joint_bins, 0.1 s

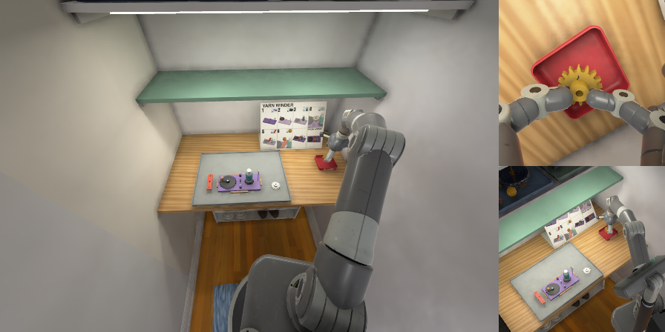R joints 16 56 2 61 -17 67 -12, 783 -170 77, 12 3 -99, 92 -38 10, 14, tips 0 -22 159, 30 95 176, 0 15 161, -30 95 176. Torso joints 780. Base. Camera 17 170 786, 65 12 -75, 18 -98 0

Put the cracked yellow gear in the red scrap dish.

129 132 128 122 127 131 126 0 128 128 128 128 128 128 128 128 128 128 128 128 128 128 128 128
